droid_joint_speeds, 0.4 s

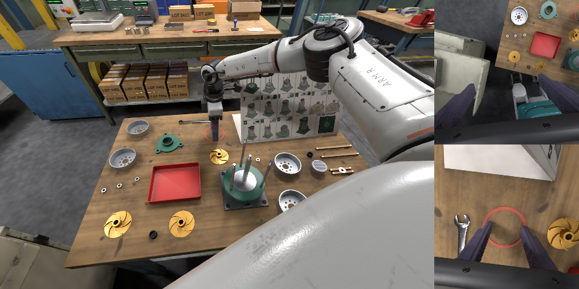R joints 98 29 -124 64 -69 66 -40, 581 -265 14, 0 0 -100, -92 38 0, 59. L joints 144 31 -103 77 -47 115 -130, 396 192 462, 0 0 -100, 0 -100 0, 128. Torso joints 336. Base. Head -29 49. Camera 138 -37 503, 58 -32 -75, -48 -88 0

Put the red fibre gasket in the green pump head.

[0.00, 0.00, 0.00, 0.00, 0.00, 0.00, 0.00, 0.59, 0.00, 0.00, 0.00, 0.00, 0.00, 0.00, 0.00, 0.00, 0.000, 0.000, 0.000, 0.000, 0.00, 0.00]
